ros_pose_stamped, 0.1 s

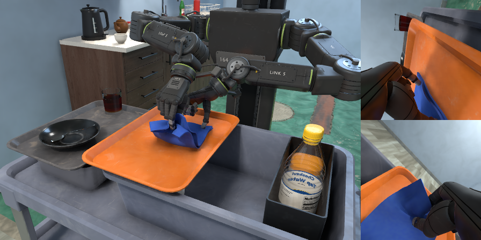R 640 2 971, 12 -3 -99, 99 4 12, 0, tips 12 35 103, 14 49 104, 6 38 53, -8 36 47, -18 35 43. L 510 -13 917, 62 0 -79, 0 100 0, 43, tips 13 -2 104, 13 -77 105, 5 -37 62, -8 -34 55, -17 -33 50. Camera 1193 320 1291, -79 -43 -43, -48 88 0
right_pose: {position: {x: 0.6400, y: 0.0018, z: 0.9708}, orientation: {x: 0.692, y: 0.719, z: 0.033, w: 0.055}}
right_gripper: {position: 0.0000}
right_thumb: {thumb_x: 0.0124, thumb_y: 0.0346, thumb_z: 0.1027}
right_index: {index_x: 0.0136, index_y: 0.0486, index_z: 0.1042}
right_middle: {middle_x: 0.0057, middle_y: 0.0379, middle_z: 0.0526}
right_ring: {ring_x: -0.0082, ring_y: 0.0359, ring_z: 0.0469}
right_little: {little_x: -0.0184, little_y: 0.0352, little_z: 0.0425}
left_pose: {position: {x: 0.5099, y: -0.0131, z: 0.9169}, orientation: {x: -0.002, y: 0.945, z: -0.001, w: 0.326}}
left_gripper: {position: 0.0427}
left_thumb: {thumb_x: 0.0125, thumb_y: -0.0015, thumb_z: 0.1044}
left_index: {index_x: 0.0126, index_y: -0.0771, index_z: 0.1052}
left_middle: {middle_x: 0.0053, middle_y: -0.0367, middle_z: 0.0624}
left_ring: {ring_x: -0.0080, ring_y: -0.0341, ring_z: 0.0554}
left_little: {little_x: -0.0174, little_y: -0.0330, little_z: 0.0499}

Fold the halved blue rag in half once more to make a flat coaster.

right_pose: {position: {x: 0.6117, y: -0.0007, z: 0.9732}, orientation: {x: 0.692, y: 0.718, z: 0.043, w: 0.064}}
right_thumb: {thumb_x: 0.0155, thumb_y: 0.0548, thumb_z: 0.0929}
right_index: {index_x: 0.0175, index_y: 0.0273, index_z: 0.0937}
right_ring: {ring_x: -0.0084, ring_y: 0.0355, ring_z: 0.0472}
right_little: {little_x: -0.0182, little_y: 0.0352, little_z: 0.0425}
left_pose: {position: {x: 0.5100, y: -0.0130, z: 0.9163}, orientation: {x: -0.002, y: 0.945, z: -0.001, w: 0.326}}
left_gripper: {position: 0.0419}
left_thumb: {thumb_x: 0.0127, thumb_y: -0.0013, thumb_z: 0.1045}
left_index: {index_x: 0.0132, index_y: -0.0769, index_z: 0.1054}
left_middle: {middle_x: 0.0053, middle_y: -0.0367, middle_z: 0.0621}
left_little: {little_x: -0.0172, little_y: -0.0330, little_z: 0.0500}
